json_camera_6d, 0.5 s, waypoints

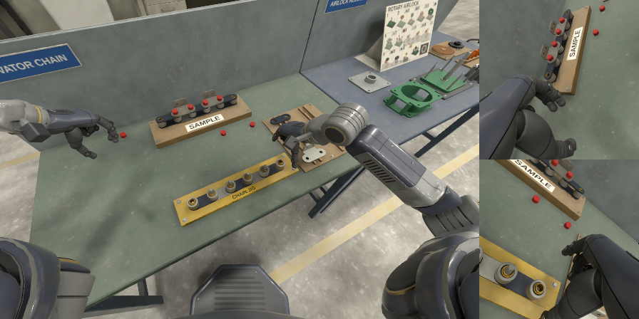R 142 -27 607, -3 59 81, -43 -73 52, 71, tips 15 -11 123, 16 105 124, 6 44 76, -10 41 66, -21 40 59. L -368 -37 510, 0 58 81, -43 73 -53, 49, tips 15 -15 124, 24 -79 126, 6 -79 126, -10 -40 66, -21 -39 60. Base. Head 0 54. Camera 1436, 0 -58 -81
{"right": {"position": [0.142, -0.027, 0.607], "rotation": [-0.900, 0.335, -0.278, -0.434, -0.735, 0.521], "gripper": 0.071, "thumb": [0.015, -0.011, 0.123], "index": [0.016, 0.105, 0.124], "middle": [0.006, 0.044, 0.076], "ring": [-0.010, 0.041, 0.066], "little": [-0.021, 0.040, 0.059]}, "left": {"position": [-0.368, -0.037, 0.510], "rotation": [0.902, 0.349, -0.254, -0.432, 0.733, -0.525], "gripper": 0.049, "thumb": [0.015, -0.015, 0.124], "index": [0.024, -0.079, 0.126], "middle": [0.006, -0.079, 0.126], "ring": [-0.010, -0.040, 0.066], "little": [-0.021, -0.039, 0.060]}, "base": [0.000, 0.000, 0.000], "head": [0.000, 0.948]}

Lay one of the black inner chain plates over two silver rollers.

{"right": {"position": [0.146, -0.054, 0.615], "rotation": [-0.900, 0.335, -0.278, -0.434, -0.735, 0.521], "gripper": 0.047, "thumb": [0.015, 0.006, 0.124], "index": [0.015, 0.087, 0.125], "middle": [0.006, 0.044, 0.074], "ring": [-0.010, 0.041, 0.065], "little": [-0.021, 0.040, 0.059]}, "left": {"position": [-0.368, -0.037, 0.510], "rotation": [0.902, 0.349, -0.254, -0.432, 0.733, -0.526], "gripper": 0.049, "thumb": [0.015, -0.014, 0.124], "index": [0.024, -0.079, 0.126], "middle": [0.006, -0.079, 0.126], "ring": [-0.010, -0.041, 0.066], "little": [-0.021, -0.039, 0.059]}, "base": [0.000, 0.000, 0.000], "head": [0.000, 0.948]}
